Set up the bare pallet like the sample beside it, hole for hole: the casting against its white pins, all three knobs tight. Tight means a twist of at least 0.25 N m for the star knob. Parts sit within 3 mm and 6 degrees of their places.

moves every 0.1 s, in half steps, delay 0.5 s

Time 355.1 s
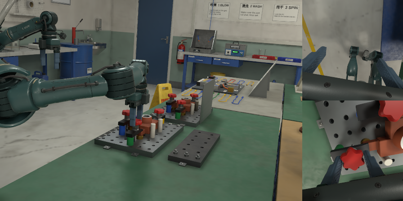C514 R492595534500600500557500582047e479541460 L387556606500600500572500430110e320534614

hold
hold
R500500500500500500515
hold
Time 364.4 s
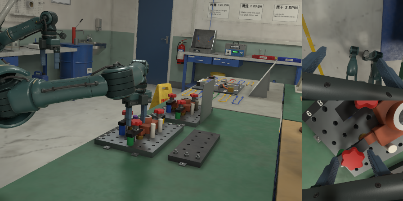C514 R491596534500600500559500580062e480542460 L387556606500600500572500430110e320534614

R500500500500396500500e500506500
R500500500500396500500e500506500
R500500500500396500500e500504500
R500500500500396500500
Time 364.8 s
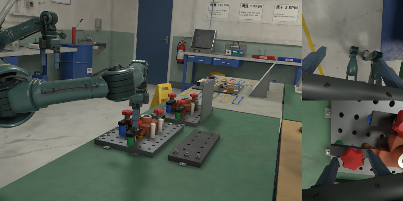C514 R491596534500600500487500599062e480542460 L387556606500600500572500430110e320534614

R500500500500396500500
R500500500500398500500
R500500500500398500500
R500502500500396500500
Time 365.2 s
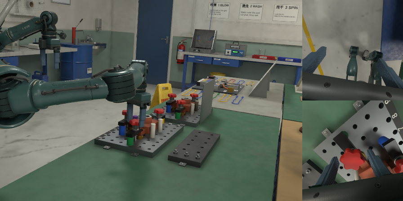C514 R491596534500600500421500561062e480544460 L387556606500600500572500430110e320534614

R500500500500396500500e501500498
R501500498500396500500e501498498
R500500500500396500500
R500502500500396500500
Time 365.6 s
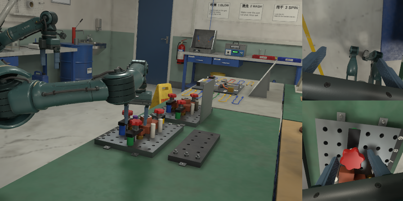C514 R492596534500600500401500489062e480545460 L387556606500600500572500430110e320534614

R502500501500396500500
R501500498500398500500
R500500500500396500500
R500500500500396500500e499498502
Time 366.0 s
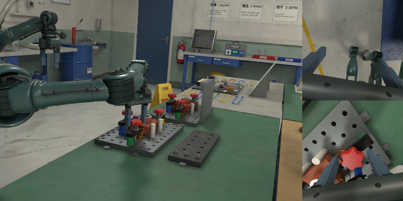C514 R492596533500600500437500423062e480546459 L387556606500600500572500430110e320534614

R500498500500396500500e499496502
R500498500500400500500
R500500500500420500500
R500500500500444500500
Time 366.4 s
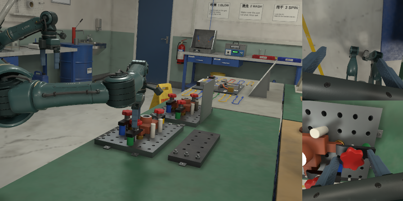C514 R492596534500600500509500400062e481547459 L387556606500600500572500430110e320534614

R500500500500472500500
hold
R500500500500498500500
R500500500500500500460
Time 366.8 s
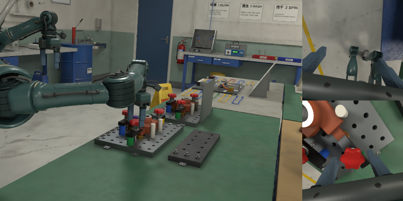C514 R492596534500600500571500430062e481547459 L387556606500600500572500430110e320534614

R500500500500500500460
R500500500500500500460
R500500500500500500460
R500500500500500500490
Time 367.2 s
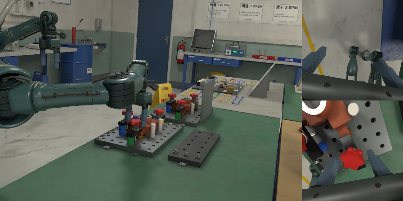C514 R492596534500600500580500440062e481548459 L387556606500600500572500430110e320534614

R500500500500500500490
R500500500500504500490
R500500500500524500500
R500500500500548500500
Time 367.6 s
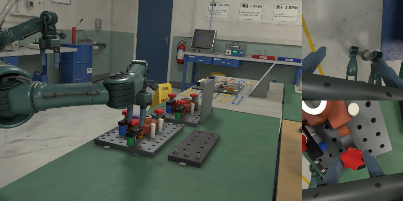C514 R492596534500600500580500440048e481548459 L387556606500600500572500430110e320534614

R499500502500576500500
R499500502500598500500e499490502
R500500500500606500500
R500500500500608500500
R500502500500608500500
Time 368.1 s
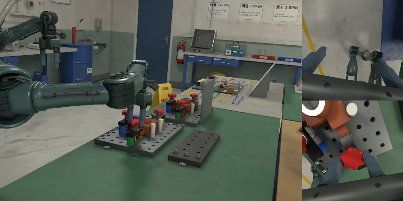C514 R492596534500600500572500431047e481548459 L387556606500600500572500430110e320534614

R500502500500610500500
R500502500500610500500
R500502500499608502500e499492502
R500502500499608502500e498490499
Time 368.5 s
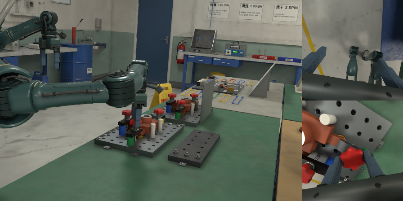C514 R492596534500600500509500400047e480547459 L387556606500600500572500430110e320534614

R500502500500608500500e498492499
R500502500500608500500
R500502500500610500500
R500502500500610500500
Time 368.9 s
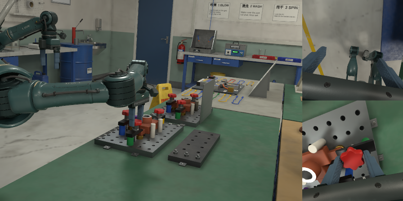C514 R492596534500600500434500425047e480546460 L387556606500600500572500430110e320534614

R500502500502608501500
R500502500502608501500e498492499
R500500500500608500500
R500502500500608500500
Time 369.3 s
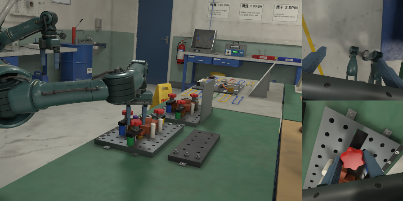C514 R492596534500600500400500496047e480545460 L387556606500600500572500430110e320534614

R498502499500608500500
R498500499502610501500
R498500499502608501500
R498500499500608500500e498490499
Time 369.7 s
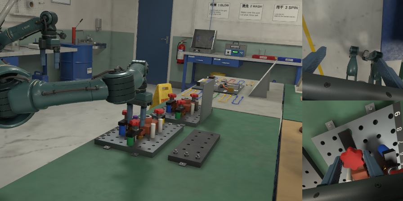C514 R492596534500600500428500570047e480543460 L387556606500600500572500430110e320534614

R497500501500610500500e498488499
R497500501500608500500e498492499
R497500501500604500500e499494497
R498500499500582500500e499494497
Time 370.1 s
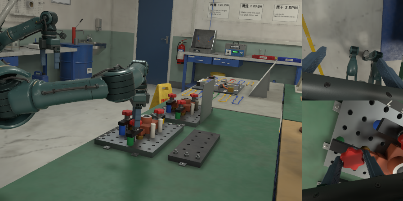C514 R492596534500600500501500600047e480543460 L387556606500600500572500430110e320534614

R500500500500556500500
R500500500500530500500
hold
hold
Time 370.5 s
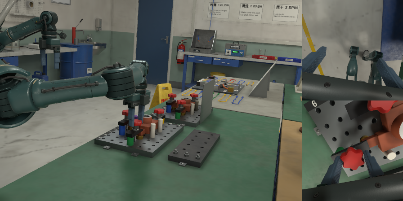C514 R492596534500600500573500569047e479541460 L387556606500600500572500430110e320534614

R499500502500500500515
hold
hold
hold
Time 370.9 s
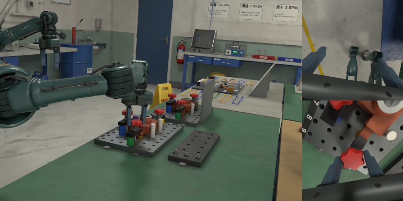C514 R492596534500600500592500539047e479541460 L387556606500600500572500430110e320534614

R501500498500498500500
R500500500500488500500
R500500500500474500500
R500500500500450500500
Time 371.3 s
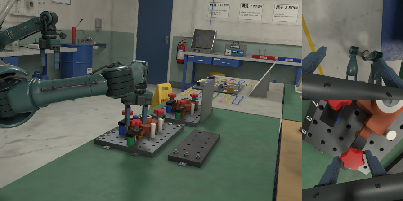C514 R492596534500600500592500539062e479540460 L387556606500600500572500430110e320534614

R500500500500426500500
R498500499500410500500
R500500500500400500500
R500500500500396500500
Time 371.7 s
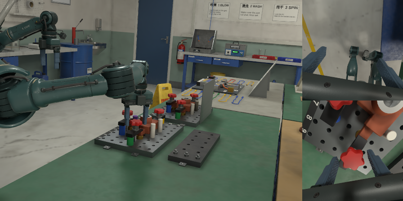C514 R492596534500600500590500544062e479541460 L387556606500600500572500430110e320534614

R500500500500396500500e501500498
R500500500500398500500e499500497
R500500500502398501500e501502498
R500500500500396500500
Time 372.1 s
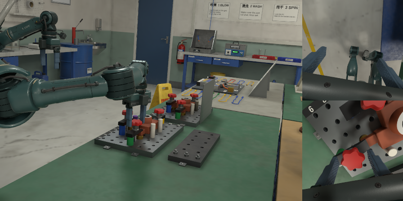C514 R491596534500600500552500586062e480542460 L387556606500600500572500430110e320534614

R500500500501396498500
R500502500500396500500
R500500500500396500500
R500500500500396500500
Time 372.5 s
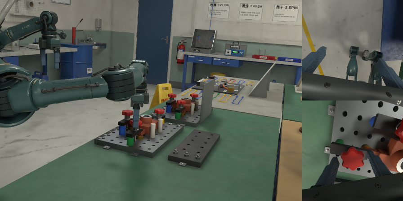C514 R491596534500600500477500597062e480543460 L387556606500600500572500430110e320534614

R500502500500396500500
R503502499500396500500e500500500
R503500499500396500500e498498499
R500498500500398500500
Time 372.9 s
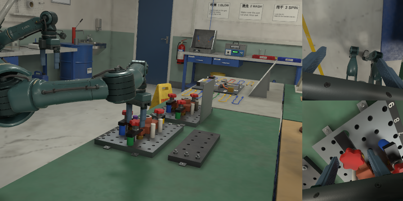C514 R491596534500600500416500554062e480545460 L387556606500600500572500430110e320534614

R499500502500398500500
R499498502500396500500
R500500500500396500500
R500500500500396500500e501500498
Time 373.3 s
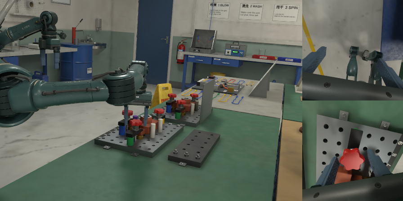C514 R492596533500600500402500479062e480545459 L387556606500600500572500430110e320534614

R501502498500396500500e501498498
R501500498500396500500
R500500500500396500500
R500500500500396500500
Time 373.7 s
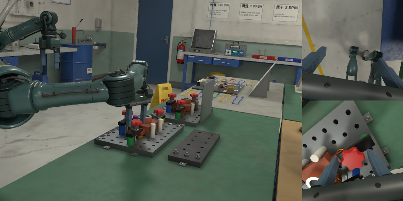C514 R492596534500600500445500417062e480547460 L387556606500600500572500430110e320534614

R500500500500400500500
R500500500500420500500
R500500500500446500500
R500500500498472499500
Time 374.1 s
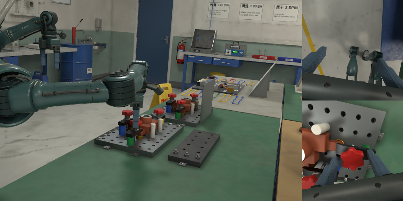C514 R492596534500600500519500402062e481547459 L387556606500600500572500430110e320534614

hold
R500500500500498500500
R500500500500500500460
R500502500500500500460
